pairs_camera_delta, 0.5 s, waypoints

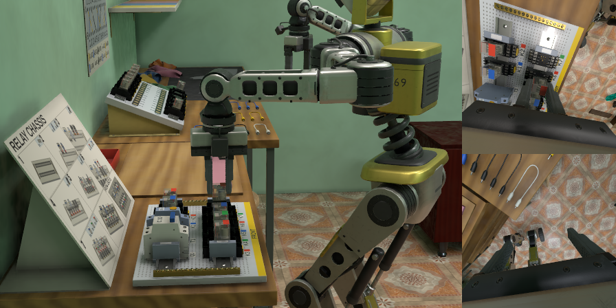R 220 -268 2023, 1 96 28, 56 -24 79, 110. L -24 67 1255, 1 96 28, 100 -3 7, 27. Base. Camera 515, -1 -96 -28

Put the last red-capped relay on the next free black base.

R: position x=+0 y=+0 z=+0 | L: position x=+1 y=+16 z=+1 rotation rx=+0.1 ry=+1.2 rz=+0.3 grip=-27 | base forward=+0 left=+0 turn_left=+0.0
